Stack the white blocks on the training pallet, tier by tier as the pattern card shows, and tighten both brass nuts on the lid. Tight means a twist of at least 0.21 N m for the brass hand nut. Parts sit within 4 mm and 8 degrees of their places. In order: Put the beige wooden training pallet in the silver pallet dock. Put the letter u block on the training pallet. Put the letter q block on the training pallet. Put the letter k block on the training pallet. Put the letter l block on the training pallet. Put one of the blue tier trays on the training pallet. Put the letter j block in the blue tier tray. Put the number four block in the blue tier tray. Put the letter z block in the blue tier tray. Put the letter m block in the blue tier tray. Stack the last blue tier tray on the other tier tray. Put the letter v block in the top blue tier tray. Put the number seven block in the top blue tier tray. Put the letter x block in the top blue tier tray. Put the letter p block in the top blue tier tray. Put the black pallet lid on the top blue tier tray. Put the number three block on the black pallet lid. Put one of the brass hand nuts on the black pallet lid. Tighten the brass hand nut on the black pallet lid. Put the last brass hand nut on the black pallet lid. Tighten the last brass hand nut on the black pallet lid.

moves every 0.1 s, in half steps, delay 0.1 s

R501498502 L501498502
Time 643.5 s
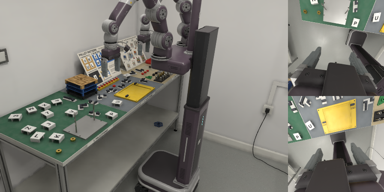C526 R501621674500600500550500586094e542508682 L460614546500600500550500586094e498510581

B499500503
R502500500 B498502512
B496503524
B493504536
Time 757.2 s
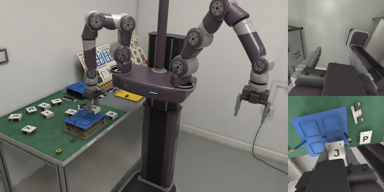C526 R429679565500600500549500587052e437553568 L612629469500600500412500548094e577525507

R500518500
R500512500
hold
R498502501
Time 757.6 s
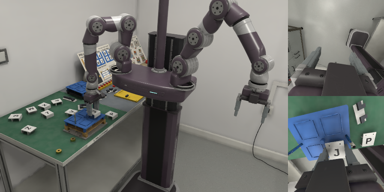C526 R430685565500600500548500587052e438558569 L612629469500600500412500548094e577524507

Re500502502
hold
hold
hold
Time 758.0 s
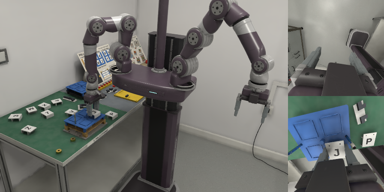C526 R430685565500600500548500587052e438558569 L612629469500600500412500548094e577524506

hold
Re496500499
Re496500499
Re496500499
Re498500500
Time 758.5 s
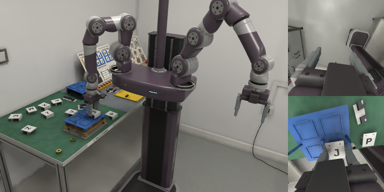C526 R429685565500600500549500587052e438558568 L612629469500600500412500548094e577524506

Re498500500
R500500500e500502500
R500502500e500502500
R501502502500498500500e500502502
Re501502502
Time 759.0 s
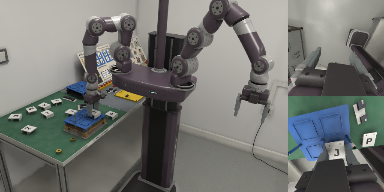C526 R430685565500600500548500588052e438559568 L612629469500600500412500548094e577524506

R500500500e502502500
R500502500e500502500
R500502500e500504500
R498502500e500504500
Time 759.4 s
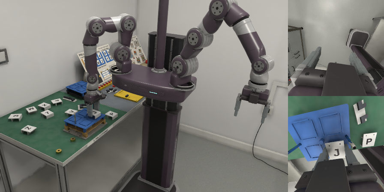C526 R430685565500600500548500588052e438559568 L612629469500600500412500548094e577524507

R498502500e498502500
Re498504500
R500502502e498504501
R500504502e496504501
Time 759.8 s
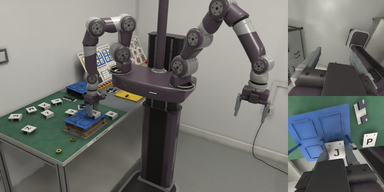C526 R430686565500600500548500588052e438559568 L612629469500600500412500548094e577525507

Re496504499
hold
hold
hold
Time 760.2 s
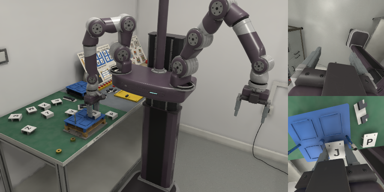C526 R430686565500600500548500588052e438560568 L612629469500600500412500548094e577525507

hold
hold
hold
R500500500500500500514
R500500500500500500510
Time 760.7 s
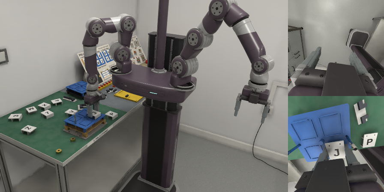C526 R430686565500600500548500588052e437560568 L612629469500600500412500548094e577525507

hold
hold
R500498502
R500494502
R498488501
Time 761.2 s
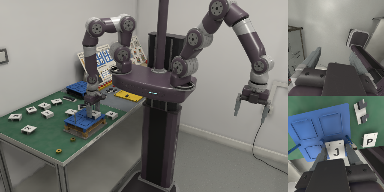C526 R430686565500600500548500588062e437560568 L612629469500600500412500548094e577525507

R498476501
R500462502
R500450502e507452504 Le498500500
R498440501e503442503 Le498500500
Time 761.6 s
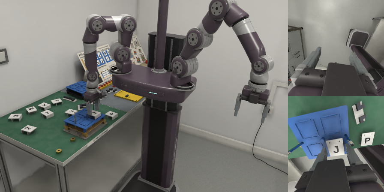C526 R430681565500600500548500588062e438555569 L612629469500600500412500548094e577525507

R498444501e500444502 Le498500500
R500452502e496454499 Le500500502
R500466500e496466499
R498480500e494480499 Le503498497
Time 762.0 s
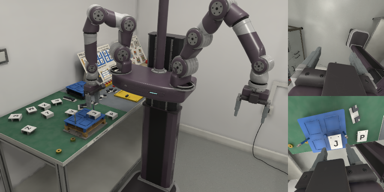C526 R430668565500600500548500588062e439541569 L612629469500600500412500548094e577525507

R498490500
hold
hold
hold
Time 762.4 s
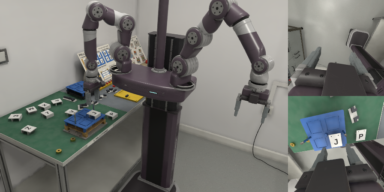C526 R430666565500600500548500588062e439540569 L612629469500600500412500548094e577524507

R492500506500500500506e510502511 Le502500500
R484498513
R472498522e483500516
R457498532
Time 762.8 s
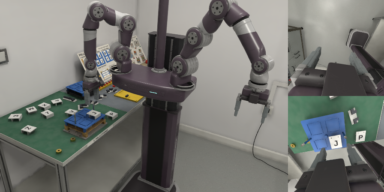C526 R428666567500600500548500588068e440540570 L612629469500600500412500548094e577524507

R441498545
R429498554500498500500
R420502562500492500500
R419504568500486500500
